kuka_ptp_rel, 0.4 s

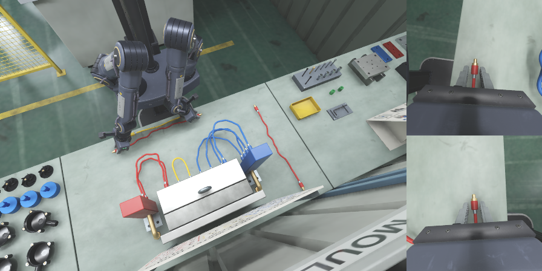R joints -44 59 -57 130 -18 12 109, 341 -313 23, 2 -50 -87, -100 -5 1, 26. L joints -42 53 -12 121 -43 47 166, 315 131 24, -3 50 -86, 100 5 -1, 26. Torso joints 510. Base. Camera 819 -55 1019, -35 16 -92, 39 92 1

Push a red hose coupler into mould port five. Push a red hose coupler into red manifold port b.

R: PTP_REL {A1 0.84, A2 1.47, A3 0.77, A4 -0.34, A5 0.39, A6 -1.10, A7 0.48}
L: PTP_REL {A1 -1.11, A2 1.48, A3 -1.56, A4 -0.24, A5 0.96, A6 -1.68, A7 -0.54}
